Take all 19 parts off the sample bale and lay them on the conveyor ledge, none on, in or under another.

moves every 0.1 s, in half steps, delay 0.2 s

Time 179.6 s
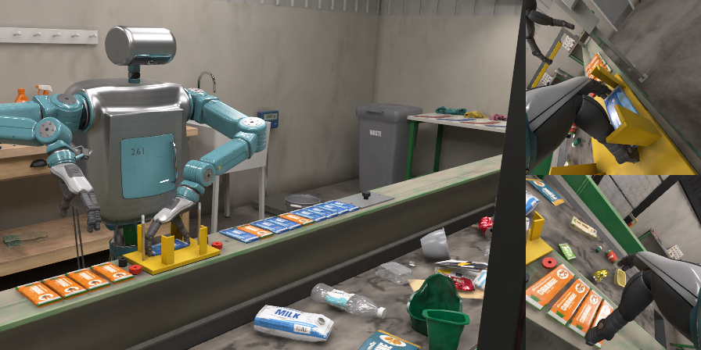C513 R397609577495600493571498429096t515474614i521620615m504620616e310559615 L441642629503600492571503571096t515519618i522389621m504389623e495575706

L500500502
L500498502
L502494500
L502488500
L500480500
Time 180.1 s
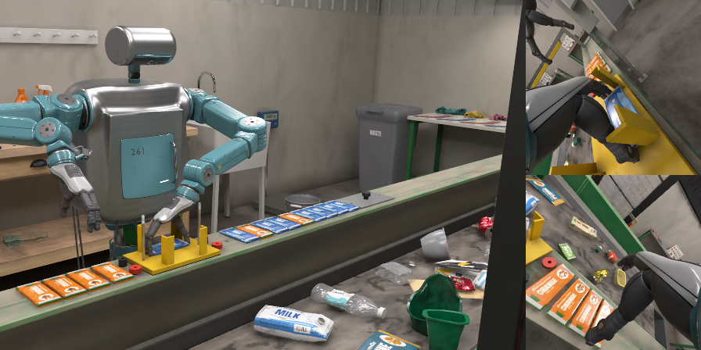C513 R397609577495600493571498429096t515474614i521620615m504620616e310559615 L441641629504600492571503571096t515520618i522389621m504390623e495575706

L498468500
L498454498
L500442498
L500438500
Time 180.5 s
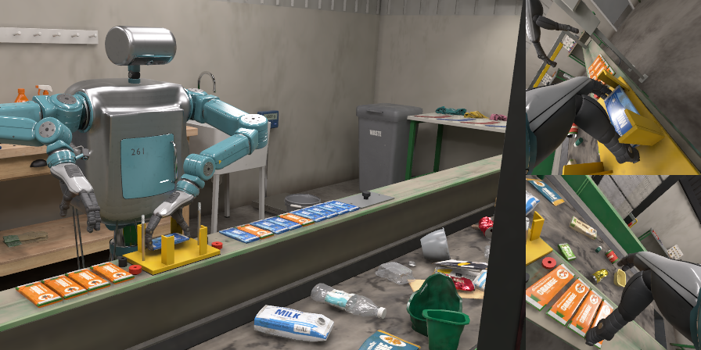C513 R397609577495600493571498429096t515474614i521620615m504620616e310559615 L441635629504600492570503571096t515520618i522389621m504390623e496571706

L500440500
L502446500e504466499
L502460500e504472501
hold
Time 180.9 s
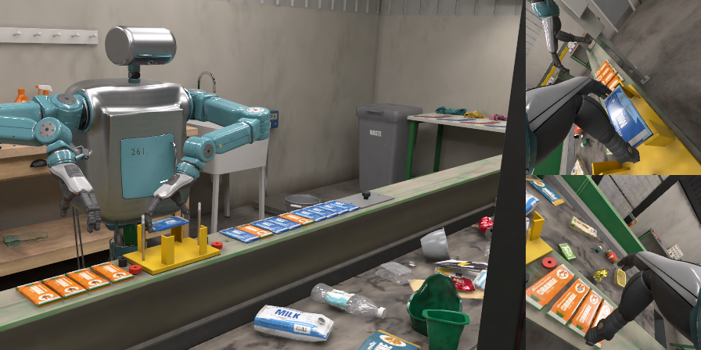C513 R397609577495600493571498429096t515474614i521620615m504620616e310559615 L441622629504600492571503571096t515520618i522389621m504390623e497564707

hold
hold
hold
L500488500
L500474500
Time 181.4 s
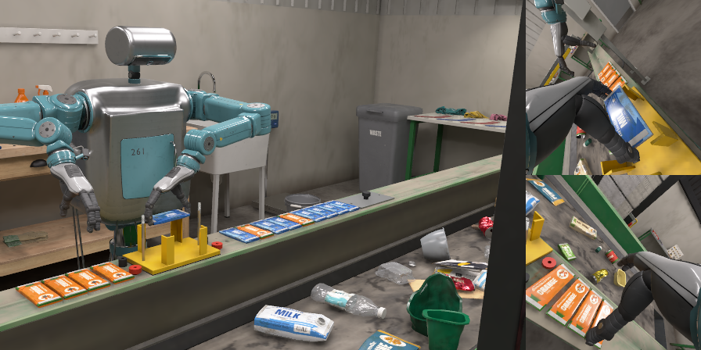C513 R397609577495600493571498429096t515474614i521620615m504620616e310559615 L441620629504600492571503571096t515520618i522389621m504390623e498563707

L502456502
L507442505502494500500
L529440523502476500500t498497501i500504502
L554450544502458498500
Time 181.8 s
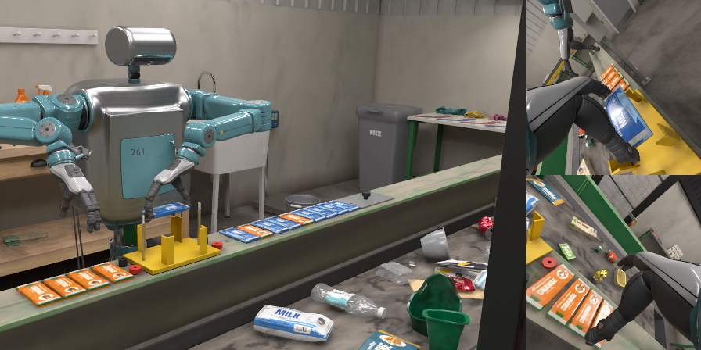C513 R397609577495600493571498429096t515474614i521620615m504620616e310559615 L442612629504600493569503572096t515520618i522389621m504390623e498558708

L574474561500446498500e547452571
L581494566500438500500e546466577
L583506570500434502500e540482576
L583508570502434502500
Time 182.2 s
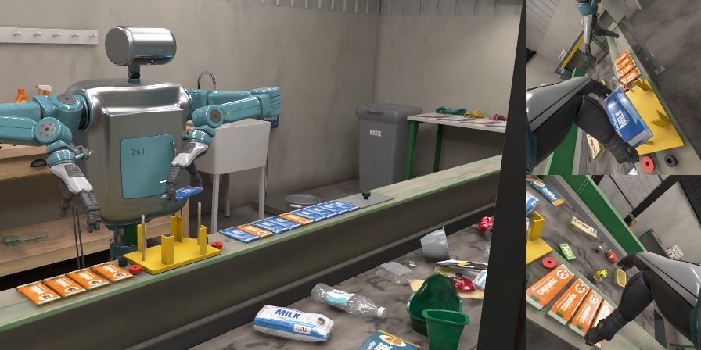C513 R397609577496600493571498429096t515474614i521620615m504620616e310559615 L456605641507600494539502592096t514520618i522389622m504390623e508549721

L583510568502434500500
L578520563502434500500
L556544547502434500500
L532572528502434500500
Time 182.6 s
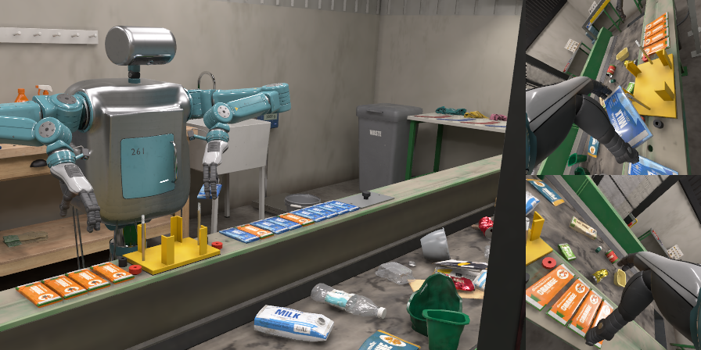C513 R397609577496600493571498429096t515474614i521620615m504620616e310559615 L473607655508600498492502600096t514520618i522389622m504390623e514549735

L511596511502434500500t501497501e486556449
L502608502500436500500e474568435
L500610500500444498500e473576443
L502602504502454498500e472572455
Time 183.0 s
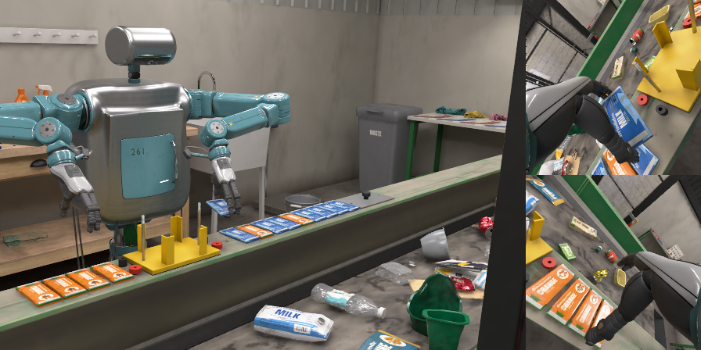C513 R397609577495600493571498429096t515474614i521620615m504620616e310559615 L477628659507600503443502582096t515520618i522389622m504390623e512560729

L505580505502472500500e481554478
L507556507500488500500e491534495
L505532507
L502518504
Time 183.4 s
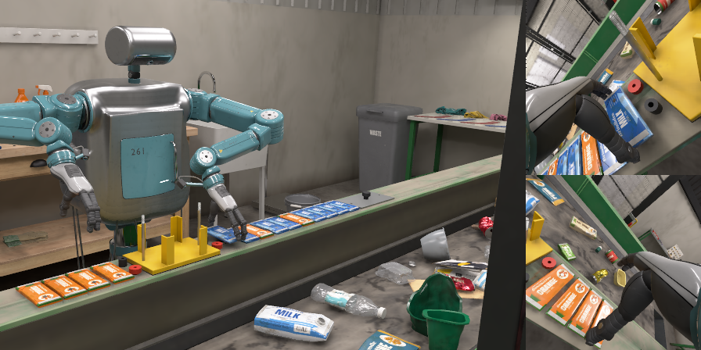C513 R397609577495600493571498429096t515474614i521620615m504620616e310559615 L479642659507600505429502571096t515520618i522389622m504390623e508572723

hold
L500502500
hold
Lt498497501m500504501
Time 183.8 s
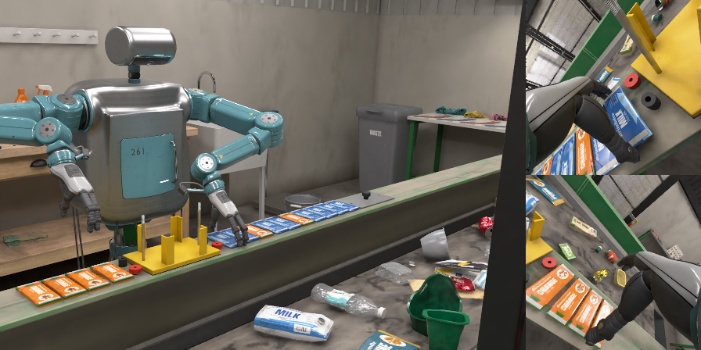C513 R397609577495600493571498429096t515474614i521620615m504620616e310559615 L479645660507600504429502571096t516520618i522389622m504390623e508573724

hold
Lt499498501i500502501m500502501
Lt501500500i500499500m500500499
L500498500t501501499i500499499m500499499
Lt499502499i500499499m500498499
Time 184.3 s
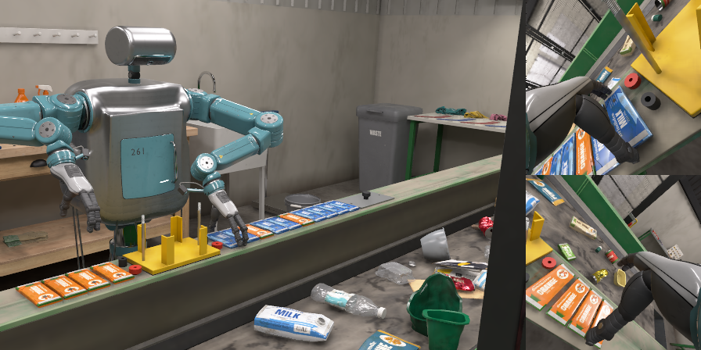C513 R397609577495600493571498429096t515474614i521620615m504620616e310559615 L479645660507600504429502571096t515520619i522389622m504389624e508573724

L500496500t501503499i500498499m500498499
L500496500t502503498i500497498m500497498
L500494500t502506496i500493495m500492494
L500490500t498504497
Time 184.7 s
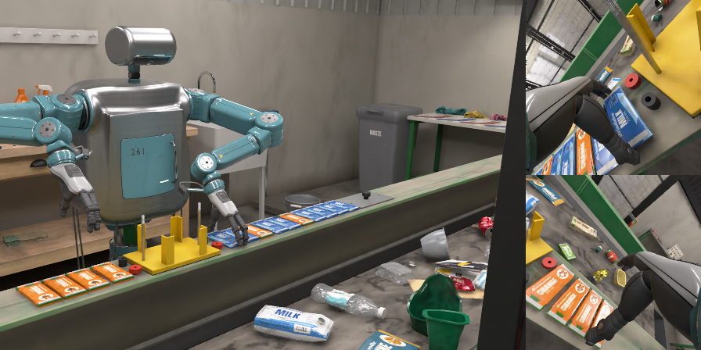C513 R397609577495600493571498429096t515474614i521620615m504620616e310559615 L479644660507600504429502571096t515523617i522387620m504387622e508573724

L500478500t498501498
L500464500t499499500
L504446503
L511428511i499500500e514454516
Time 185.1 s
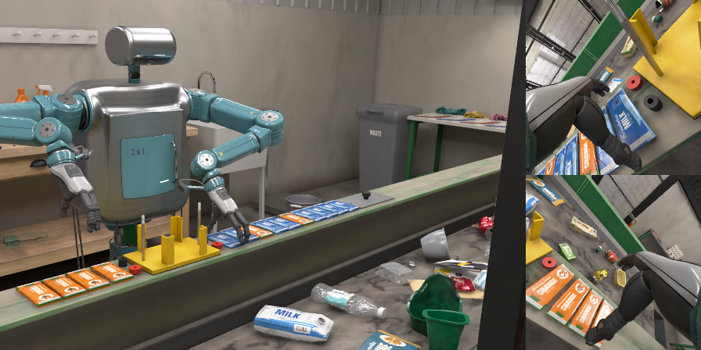C513 R397609577495600493571498429096t515474614i521620615m504620616e310559615 L479641660507600504429502571096t515527614i522381616m504380617e509571724

L523418523e520444534
L537414540e528442559
L544418547e527448571
L542428543e521456568
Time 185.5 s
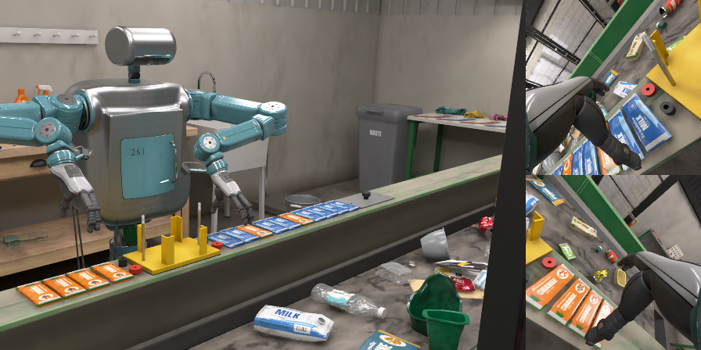C513 R397609577496600493571498429096t515474614i521620615m504620616e310559615 L482625663507600504429502571096t515526615i521380616m504379617e513560732

L533442534
L523458525
L514476516
hold
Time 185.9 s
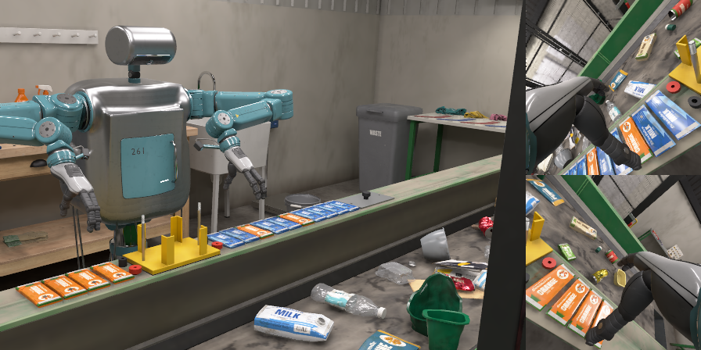C513 R397609577496600493571498429096t515474614i521620615m504620616e310559615 L490611672507600504429502571096t515526615i521380616m504379617e517553744

hold
L502500498
hold
hold
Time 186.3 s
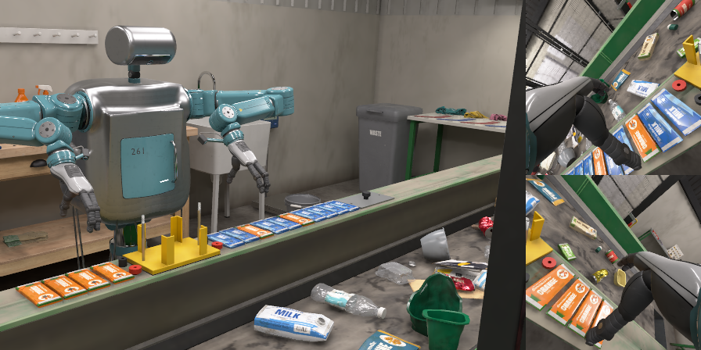C513 R397609577495600493571498429096t515474614i521620615m504620616e310559615 L492609673507600504429502571096t515526615i521380616m504379617e517552745

hold
hold
hold
hold
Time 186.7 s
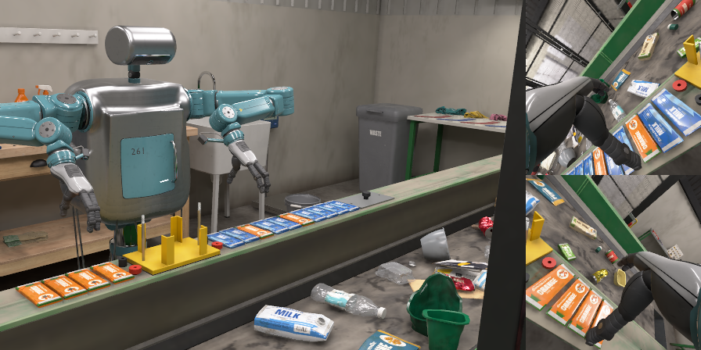C513 R397609577495600493571498429096t515474614i521620615m504620616e310559615 L492609673507600505429502571096t515526615i521380616m504379617e517552745

hold
hold
hold
hold
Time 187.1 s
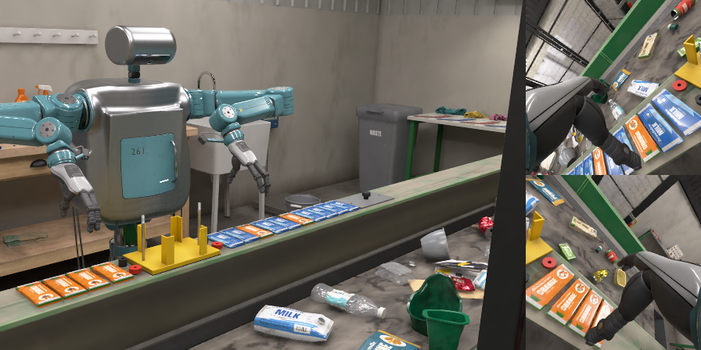C513 R397609577495600493571498429096t515474614i521620615m504620616e310559615 L492609673507600505429502571096t515526615i521380616m504379617e517552745

done
